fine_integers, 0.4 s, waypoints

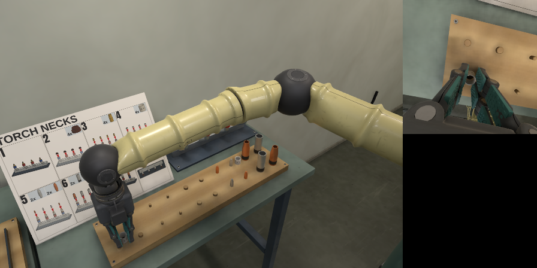R 590 423 28, 0 0 -100, 3 -100 0, 17. Camera 108 443 643, 72 -38 -58, -48 -88 -2
58966,42335,2840,-31381,-490,-21,1693

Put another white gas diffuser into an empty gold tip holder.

58955,42208,4042,-31389,-501,-14,968
